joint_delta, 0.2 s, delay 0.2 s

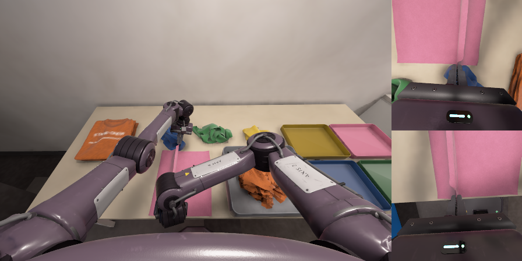R joints 64 -1 -106 106 -75 -47 18, 261 97 116, 25 20 -95, -3 -98 -22, 2. L joints 58 -10 -11 19 -40 -95 -127, 589 84 115, -26 20 -94, 3 98 20, 2. Torso joints 851. Base. Head 0 50. Camera 132 -15 761, 64 1 -77, 0 -100 -1

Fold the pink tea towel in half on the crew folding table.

R500500500500500501500498 L500500500501500500501498 B500491500
